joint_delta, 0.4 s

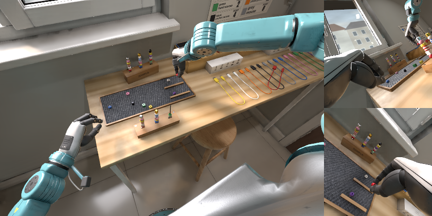R joints 101 65 -105 108 50 -57 67, 565 -336 103, 0 0 -100, 99 -15 1, 1, tips 15 35 125, 16 58 126, 7 44 65. L joints 22 29 -43 102 -35 1 75, 519 21 55, 50 -64 -59, -54 30 -79, 2, tips 15 -38 124, 21 -55 125, 4 -56 125. Torso joints 229. Base. Camera 166 -36 523, 52 -29 -80, -49 -87 0

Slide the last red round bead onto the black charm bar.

R518546506598542530381499t501509497i501491497m500500501 L500500500500500499500499t500500500i500500500m500500500 B500500500
